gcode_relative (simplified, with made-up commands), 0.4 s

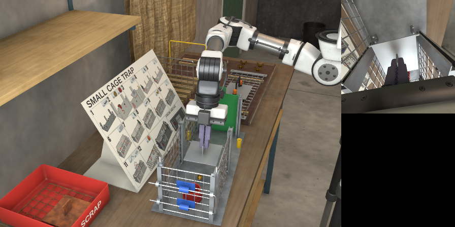R 542 388 101, -2 17 -99, -99 -10 0, 3. Base. Camera 265 1237 732, 35 -78 -51, -92 -40 -2

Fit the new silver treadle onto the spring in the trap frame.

G91 G1 X0.7 Y1.4 Z-3.6 A0.0 B0.0 C0.0 S0.1
